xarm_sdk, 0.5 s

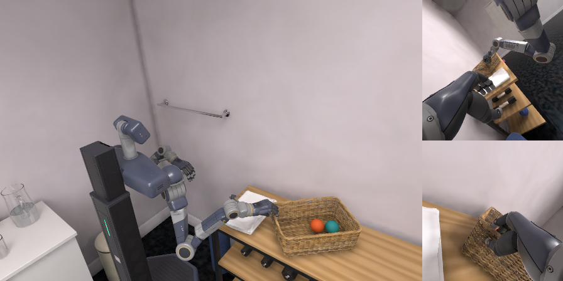R 375 -568 106, 46 -33 -82, 67 -48 57, 4, tips 19 39 123, 26 58 125, 4 56 124, -12 54 120, -27 59 109. L 325 -40 150, -2 -42 -91, 3 90 -43, 48, tips 15 -16 124, 21 -78 125, 4 -78 125, -13 -79 122, -28 -81 109. Camera -544 -1021 999, 68 60 -42, 63 -78 -8
right.set_servo_cartesian([375.3, -568.1, 106.2, 145.5, -0.3, 54.2])
right.set_gripper_position(31)
right.move_thumb(18.8, 38.5, 123.0)
right.move_index(25.6, 58.4, 125.1)
right.move_middle(3.8, 55.6, 123.6)
right.move_ring(-12.3, 54.0, 120.4)
right.move_little(-27.3, 58.7, 108.8)
left.set_servo_cartesian([325.2, -39.6, 150.3, -154.8, -0.1, 177.8])
left.set_gripper_position(424)
left.move_thumb(14.9, -15.5, 124.3)
left.move_index(21.0, -78.3, 125.1)
left.move_middle(3.9, -78.5, 125.4)
left.move_ring(-12.8, -79.0, 121.7)
left.move_little(-27.6, -81.1, 109.4)

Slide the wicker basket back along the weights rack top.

right.set_servo_cartesian([371.2, -561.0, 106.5, 145.0, -0.1, 55.9])
right.set_gripper_position(3)
right.move_thumb(13.3, 62.4, 112.1)
right.move_index(19.9, 38.8, 116.5)
right.move_middle(4.1, 52.3, 121.9)
right.move_ring(-12.1, 52.8, 119.9)
right.move_little(-26.8, 58.0, 108.3)
left.set_servo_cartesian([325.2, -39.1, 150.3, -154.8, -0.1, 177.8])
left.set_gripper_position(427)
left.move_thumb(15.0, -15.3, 124.3)
left.move_index(21.0, -78.8, 125.1)
left.move_middle(3.9, -78.7, 125.4)
left.move_ring(-12.8, -79.2, 121.7)
left.move_little(-27.6, -81.3, 109.4)
